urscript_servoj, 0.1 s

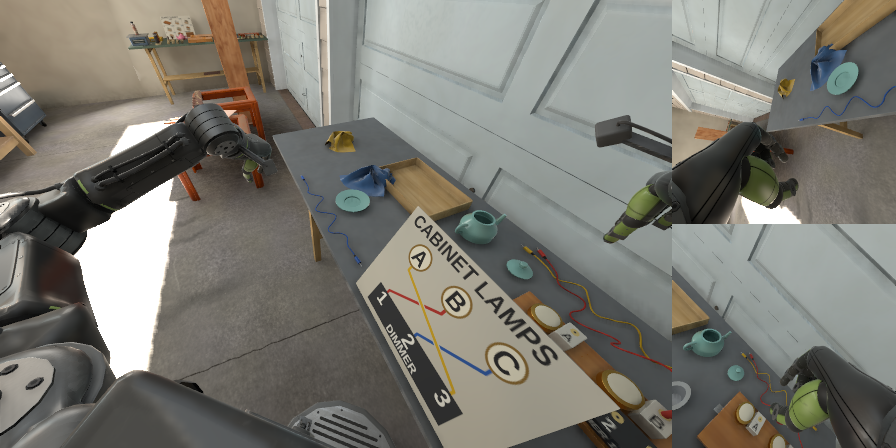R joints 112 64 -92 119 -118 100 -96, 477 -331 370, 11 -8 -99, 80 -58 14, 14, tips 15 26 125, 15 68 125, 7 43 74, -10 40 66, -22 39 59. L joints 70 66 -58 109 48 -78 23, 538 377 294, 14 38 -91, -98 16 -8, 14, tips 15 -26 124, 15 -67 125, 6 -43 74, -10 -40 66, -21 -39 60. Torso joints 474. Base. Head 17 46. Camera 100 23 644, 67 21 -72, 29 -96 0
servoj([1.9510, 1.1112, -1.6006, 2.0785, -2.0671, 1.7399, -1.6691]) # right
rq_move(217) # right
set_thumb([0.015, 0.026, 0.125]) # right
set_index([0.015, 0.068, 0.125]) # right
set_middle([0.007, 0.043, 0.074]) # right
set_ring([-0.010, 0.040, 0.066]) # right
set_little([-0.022, 0.039, 0.059]) # right
servoj([1.2277, 1.1514, -1.0137, 1.9039, 0.8353, -1.3679, 0.3967]) # left
rq_move(218) # left
set_thumb([0.015, -0.026, 0.124]) # left
set_index([0.015, -0.067, 0.125]) # left
set_middle([0.006, -0.043, 0.074]) # left
set_ring([-0.010, -0.040, 0.066]) # left
set_little([-0.021, -0.039, 0.060]) # left
set_torso([0.474])
set_base([0.000, 0.000, 0.0000])
set_head([0.2990, 0.7985])

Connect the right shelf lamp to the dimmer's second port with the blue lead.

servoj([1.9518, 1.1034, -1.6015, 2.0777, -2.0691, 1.7451, -1.6660]) # right
rq_move(216) # right
set_ring([-0.010, 0.040, 0.065]) # right
set_little([-0.021, 0.039, 0.059]) # right
servoj([1.2254, 1.1546, -1.0133, 1.8995, 0.8379, -1.3610, 0.3931]) # left
rq_move(217) # left
set_thumb([0.015, -0.027, 0.125]) # left
set_ring([-0.010, -0.040, 0.065]) # left
set_little([-0.021, -0.039, 0.059]) # left
set_base([0.002, 0.013, -0.0136])
